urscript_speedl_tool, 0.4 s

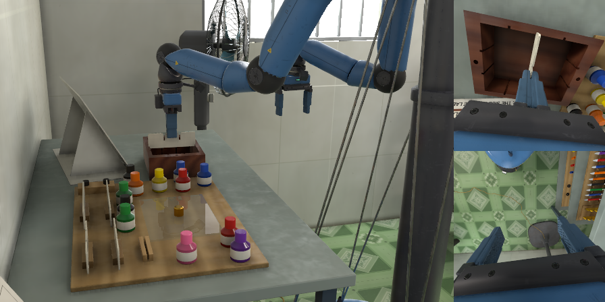R 225 376 1709, 0 100 0, -92 0 -38, 94. L -158 394 1468, 0 100 0, 22 0 -97, 2. Base. Camera 496, 0 29 96, 100 -1 0

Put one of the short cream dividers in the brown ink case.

speedl(in_tool([0.000, 0.000, 0.000, 0.00, 0.00, 0.00]), a=5) # right
rq_move(0) # right
speedl(in_tool([0.001, -0.002, 0.099, 0.00, 0.00, 0.00]), a=5) # left
rq_move(254) # left
set_base([0.000, 0.000, 0.000])
